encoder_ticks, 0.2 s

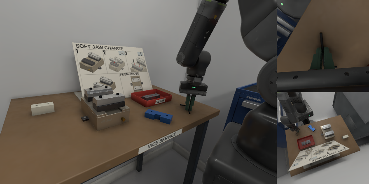R joints 23 40 117 1 23 -145, 339 -190 14, -1 1 -100, 86 52 0, 5. Torso joints 498. Camera 133 419 265, 62 -72 -31, -74 -67 7
2313,2505,3380,2054,2313,401,5,498

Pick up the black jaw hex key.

2300,2437,3369,2061,2397,428,6,498
